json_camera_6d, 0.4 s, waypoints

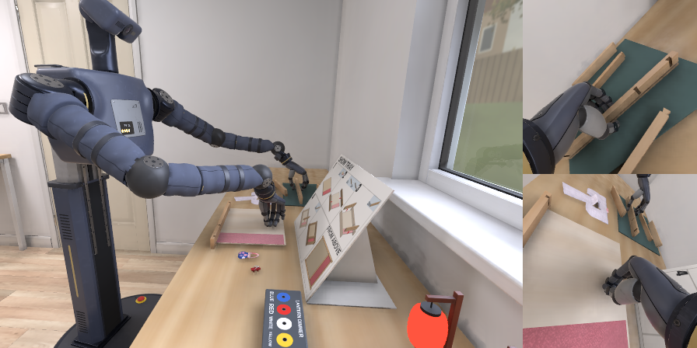R 22 171 920, -1 97 25, 40 -22 89, 0, tips 14 46 122, 21 50 125, 6 49 125, -12 51 122, -28 87 110. L 184 69 1320, 2 97 23, -97 -4 24, 26, tips 15 -26 124, 21 -67 126, 4 -67 125, -12 -68 121, -27 -70 109. Base. Camera 408, 2 -97 -24
{"right": {"position": [0.022, 0.171, 0.920], "rotation": [-0.916, -0.113, 0.385, 0.401, -0.223, 0.889], "gripper": 0.000, "thumb": [0.014, 0.046, 0.122], "index": [0.021, 0.050, 0.125], "middle": [0.006, 0.049, 0.125], "ring": [-0.012, 0.051, 0.122], "little": [-0.028, 0.087, 0.110]}, "left": {"position": [0.184, 0.069, 1.320], "rotation": [-0.242, 0.229, -0.943, -0.970, -0.035, 0.241], "gripper": 0.026, "thumb": [0.015, -0.026, 0.124], "index": [0.021, -0.067, 0.126], "middle": [0.004, -0.067, 0.125], "ring": [-0.012, -0.068, 0.121], "little": [-0.027, -0.070, 0.109]}, "base": [0.000, 0.000, 0.000]}

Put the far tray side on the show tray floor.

{"right": {"position": [0.020, 0.184, 0.921], "rotation": [-0.916, -0.115, 0.384, 0.400, -0.210, 0.892], "gripper": 0.000, "thumb": [0.020, 0.074, 0.106], "index": [0.019, 0.031, 0.116], "middle": [0.005, 0.041, 0.120], "ring": [-0.012, 0.052, 0.122], "little": [-0.028, 0.088, 0.110]}, "left": {"position": [0.185, 0.071, 1.320], "rotation": [-0.242, 0.228, -0.943, -0.970, -0.037, 0.240], "gripper": 0.011, "thumb": [0.015, -0.033, 0.124], "index": [0.021, -0.057, 0.126], "middle": [0.004, -0.059, 0.125], "ring": [-0.012, -0.061, 0.121], "little": [-0.027, -0.061, 0.109]}, "base": [0.000, 0.000, 0.000]}
